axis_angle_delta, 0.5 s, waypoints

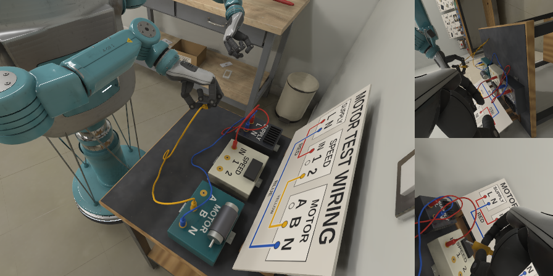R 499 135 167, 42 -6 -90, 78 53 33, 1, tips 18 34 106, 19 56 108, 7 45 63. L 415 437 164, 87 0 -50, -1 100 -1, 12, tips 17 -28 106, 17 -66 108, 6 -44 74. Base. Camera 764 -210 579, -38 51 -77, 75 66 7

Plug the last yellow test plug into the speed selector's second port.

right position: 5.2 -2.7 -0.4; rotation: -0.74 -0.47 0.48 30.7; gripper: 0.0; thumb: 0.1 0.7 -0.3; index: 0.1 -0.7 -0.4; middle: 0.0 0.0 0.0
left position: 0.0 0.0 0.0; rotation: 0.14 0.89 -0.42 0.6; thumb: 0.0 0.1 0.0; index: 0.0 0.0 0.0
base: 0.1 0.1 0.0
